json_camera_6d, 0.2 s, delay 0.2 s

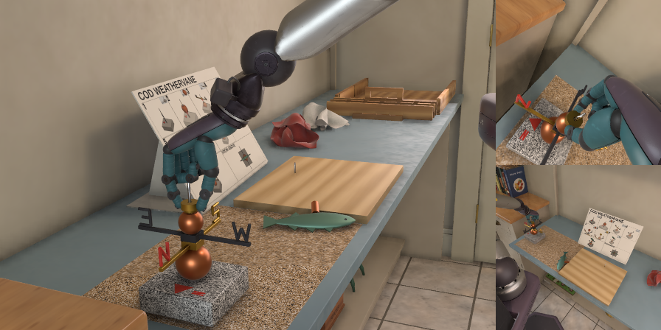R -84 52 871, 0 98 21, -94 -7 34, 11, tips 17 29 125, 16 66 126, 7 45 69, -10 41 62, -21 40 56. Base. Camera 1257, -3 -96 -28
{"arm": {"position": [-0.084, 0.052, 0.871], "rotation": [-0.343, 0.193, -0.919, -0.939, -0.071, 0.336], "gripper": 0.011, "thumb": [0.017, 0.029, 0.125], "index": [0.016, 0.066, 0.126], "middle": [0.007, 0.045, 0.069], "ring": [-0.010, 0.041, 0.062], "little": [-0.021, 0.040, 0.056]}, "base": [0.000, 0.000, 0.000]}

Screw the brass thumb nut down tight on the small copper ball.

{"arm": {"position": [-0.084, 0.052, 0.870], "rotation": [-0.344, 0.193, -0.919, -0.939, -0.070, 0.336], "gripper": 0.018, "thumb": [0.013, 0.025, 0.124], "index": [0.017, 0.071, 0.126], "middle": [0.007, 0.045, 0.069], "ring": [-0.010, 0.041, 0.063], "little": [-0.022, 0.040, 0.056]}, "base": [0.000, 0.000, 0.000]}
